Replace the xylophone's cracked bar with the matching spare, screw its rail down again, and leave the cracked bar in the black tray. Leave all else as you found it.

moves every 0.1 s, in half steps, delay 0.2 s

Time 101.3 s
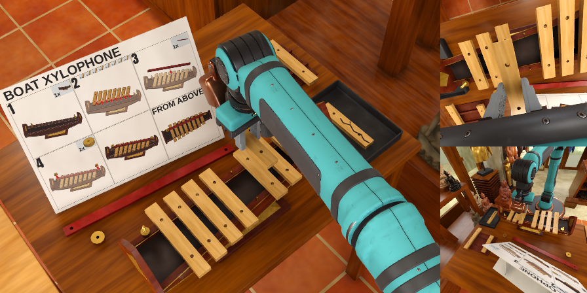C556 R503738415500600501422500437027

R494568467
R497560487
R501546496
R501522498
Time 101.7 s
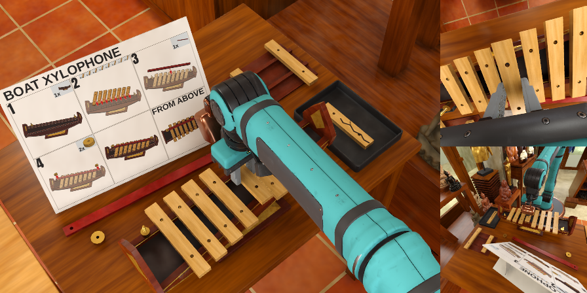C556 R501749404500600500422500437027

hold
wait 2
R502504501
R503510503
R502514501
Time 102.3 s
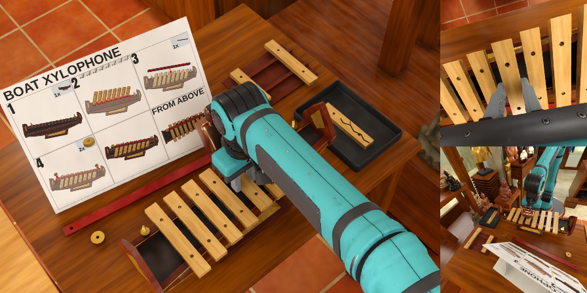C556 R501753404500600500422500437027

R500512500
R501506498
R501502498
hold
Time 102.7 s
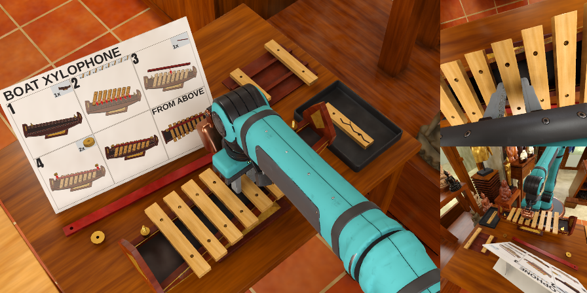C556 R501756405500600500422500437027

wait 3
R501498498
hold
hold
R503504500
R503508500500500497500
hold
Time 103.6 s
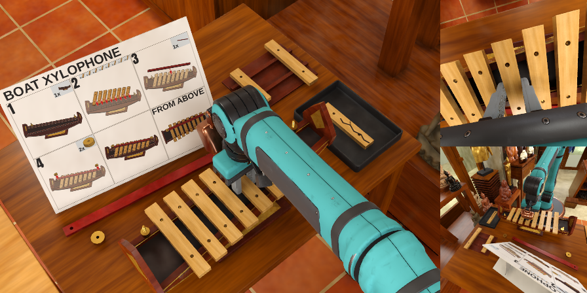C556 R501757405500600500422500437027

R501502498500500500514
R501500498500500500507
hold
hold
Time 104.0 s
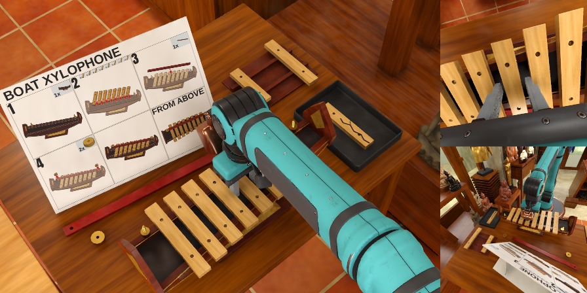C556 R501758405500600500422500437040

hold
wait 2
R503478497
R503454497502500501500
R498428499502496501500
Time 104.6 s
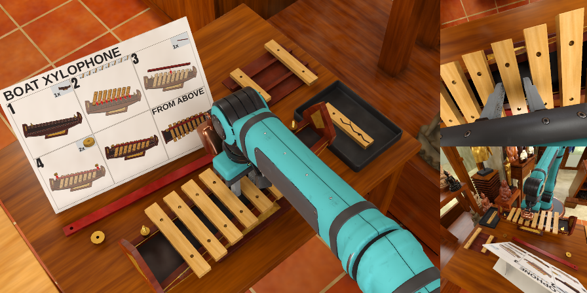C556 R501758405501600500422501437034

R492418501502492501500
R474432507500480500500
R456452512500464500505
R426478520499444499500
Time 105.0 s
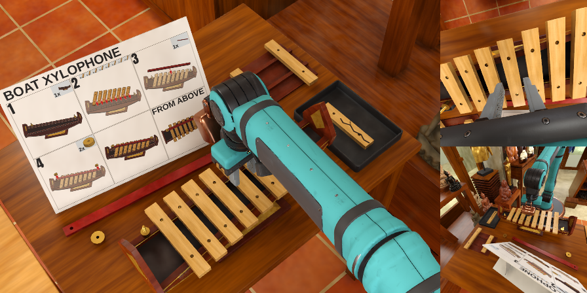C556 R501746405500600501424501435034

R405490526500428500500
R385498529500412500497
R377500533500402500500
R370500534498398501500
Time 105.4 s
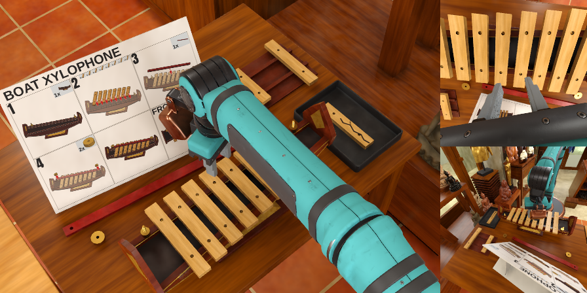C556 R487742409500600501453501412039

R370500532498400501500
R382498527500408502500
R398500523500422502500
R424516519500440502500
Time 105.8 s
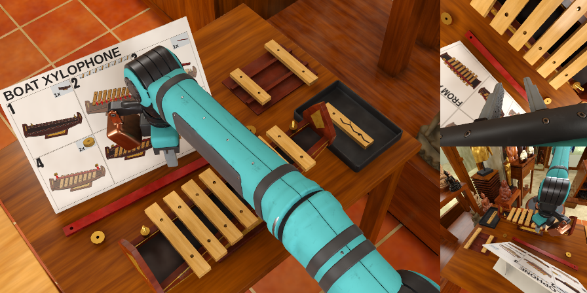C556 R463742415501600500514500401036

R449536514500458500500
R473550506500476500500
R491546500
R503530499
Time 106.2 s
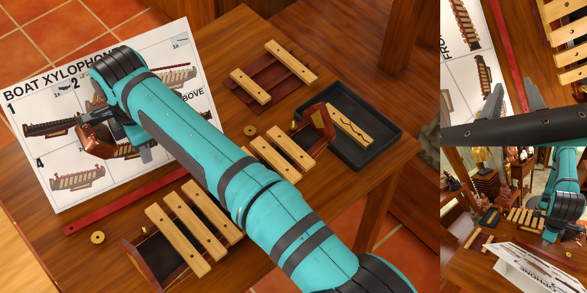C556 R450746419501600500549500413036

R504512500
hold
hold
R501498498
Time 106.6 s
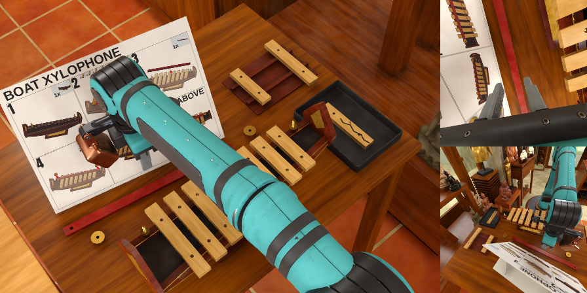C556 R449752419500600500551500414036

hold
R503508499
R502526501501500503500
R503552502
R503576502
R503592502
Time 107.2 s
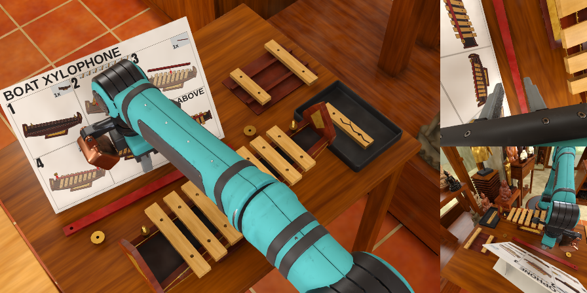C556 R449755419500600500551500414036

R503596499
R503584499
R504568498
R503552499
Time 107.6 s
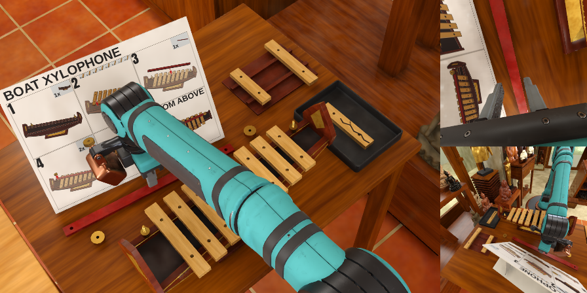C556 R449772419499600500551500414036

R503540499
R503526499
R501512498
hold
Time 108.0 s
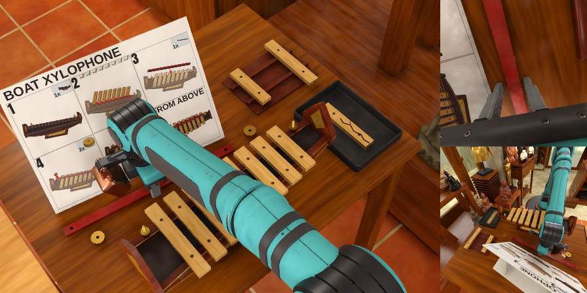C556 R450782419499600500551501414036

hold
R502496501500500500464
hold
hold
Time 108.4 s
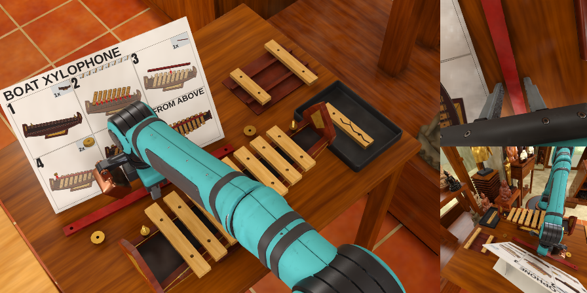C556 R450783419499600500551501414035

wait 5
R503496499
hold
hold
R503480499
R503458499
R503430499
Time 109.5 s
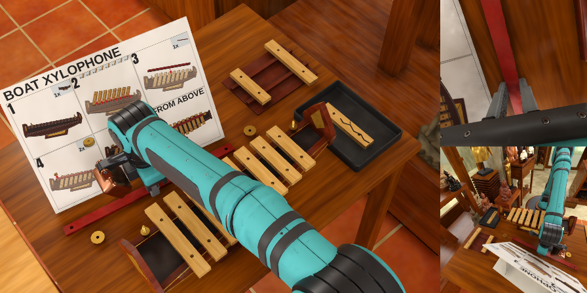C556 R450783419499600500551500414021

R502410501
R500388500
R501374498
R505370496
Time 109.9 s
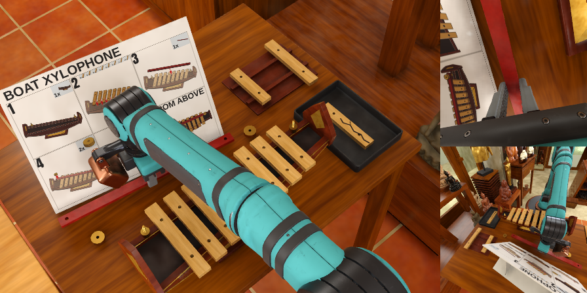C556 R450770420499600500551501414021

R515380495
R538408490499496497500
R564436482501494498500
R596464476500490500500
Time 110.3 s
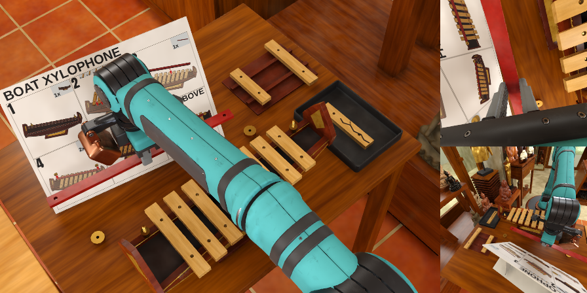C556 R451748419499600500551501414021

R618482469500488500500
R632492468500488500500
R630494467500488500500
R615496471500488500500
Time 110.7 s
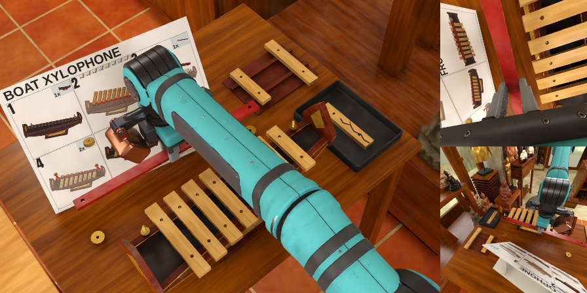C556 R468742415500600500557501418021

R592500478498490499500
R562512487500494497500
R538520494
R517528498
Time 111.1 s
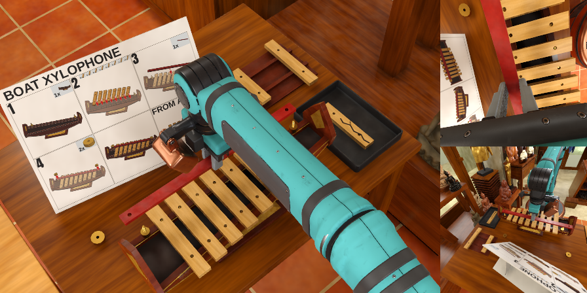C556 R488742410499600500562501422021

R508528499
R503520500
hold
hold
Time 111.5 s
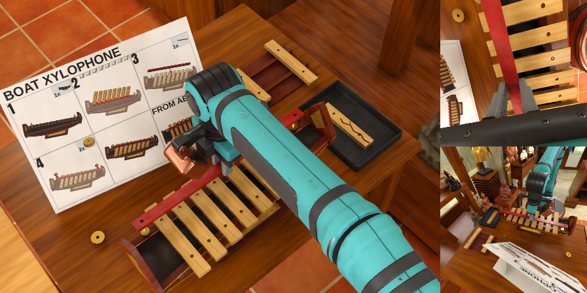C556 R491747410500600500563500422021

hold
R500500497499498502500
R498504496
R500508497
R498510499
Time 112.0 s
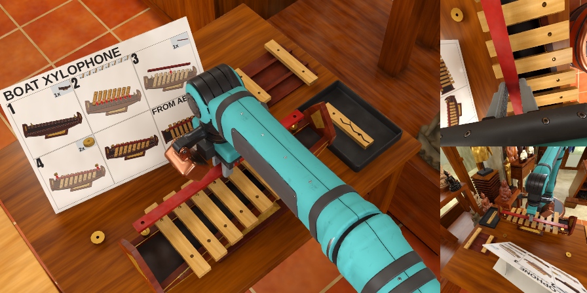C556 R491748410500600500563500422021

R500506500502500501500
hold
hold
hold
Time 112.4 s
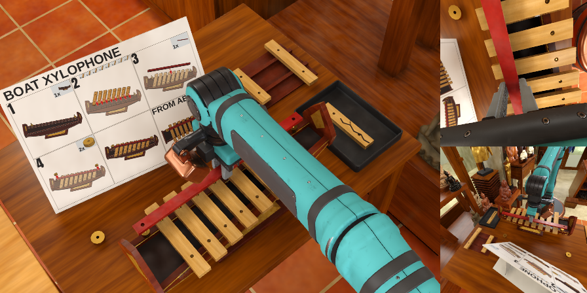C556 R491750410499600500563500422021

R501506498
R501514498500500497500
R503520497
R501520498
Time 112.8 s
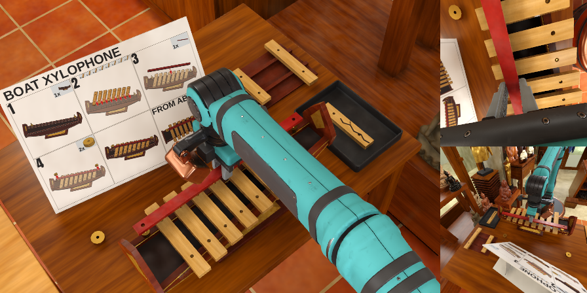C556 R491751410499600500563501422021

R503512497
R501504498500500500515
hold
R501498498
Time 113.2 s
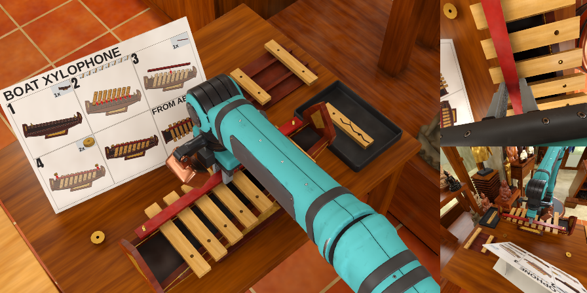C556 R491754409500600500563500422023

hold
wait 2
R500474500502500501500
R496450499500500503506
R485432493
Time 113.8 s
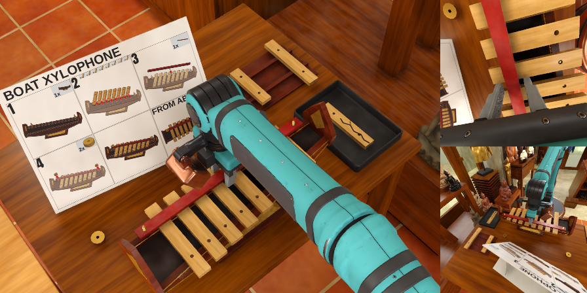C556 R491754409500600500563500422036

R467436486
R435456476
R406476467
R379494459
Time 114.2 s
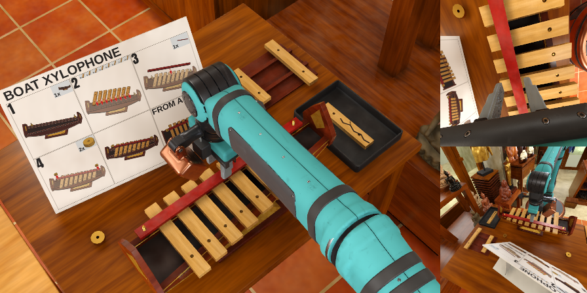C556 R488745409499600500563501422036

R366500453
R358500450
R355498450
R356498453
